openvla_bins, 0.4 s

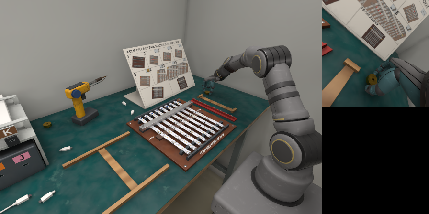R 270 -90 1010, -2 85 52, -55 -45 71, 20, tips 13 17 105, 13 62 105, 5 37 62. Base. Camera 450, 2 -85 -52

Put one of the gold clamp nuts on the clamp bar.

128 128 128 128 128 128 0 128 136 127 129 121 127 128 128 126 128 128 128
